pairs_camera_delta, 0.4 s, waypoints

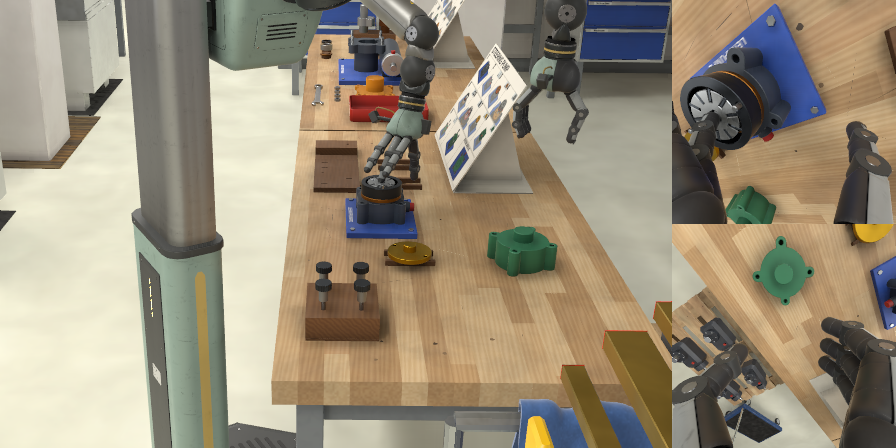R 413 -181 1752, -5 92 39, -90 -21 38, 75, tips 0 -47 145, 23 45 146, 0 45 147, -23 45 147. L 140 -110 2007, -16 97 19, 54 -7 84, 126, tips 0 76 144, 23 -103 129, 0 -75 147, -23 -102 129. Base. Camera 806, 1 -91 -41

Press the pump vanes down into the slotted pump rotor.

R: position x=+0 y=+0 z=+0 rotation rx=-0.1 ry=+0.0 rz=+0.0 grip=-1 thumb thumb_x=+0 thumb_y=-1 thumb_z=+0 index index_x=+0 index_y=+1 index_z=+0 middle middle_x=+0 middle_y=+0 middle_z=+0 ring ring_x=+0 ring_y=+1 ring_z=+0 | L: position x=+3 y=+2 z=+3 rotation rx=+0.0 ry=+0.0 rz=+0.0 thumb thumb_x=+0 thumb_y=+0 thumb_z=+0 index index_x=+0 index_y=+0 index_z=+0 middle middle_x=+0 middle_y=+0 middle_z=+0 ring ring_x=+0 ring_y=+0 ring_z=+0 | base forward=+0 left=+0 turn_left=+0.0
